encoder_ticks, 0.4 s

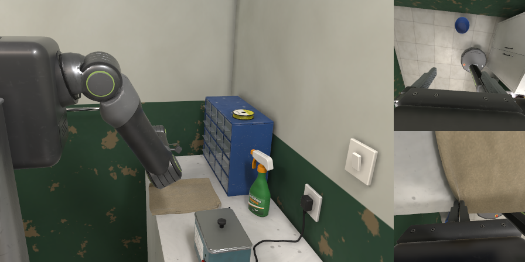R joints 10 28 86 28 -96 89, 449 -403 919, -2 0 -100, -100 -2 2, 3. L joints 7 145 135 -41 61 -151, 311 320 1370, 0 0 -100, 0 -100 0, 110. Torso joints 921. Camera -749 -281 1576, 92 -22 -34, -22 -98 3
2158,2364,3021,2364,951,3065,3,2128,3696,3582,1584,2739,334,110,921

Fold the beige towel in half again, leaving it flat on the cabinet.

2153,2382,3066,2385,915,3085,0,2128,3696,3582,1584,2739,334,110,921
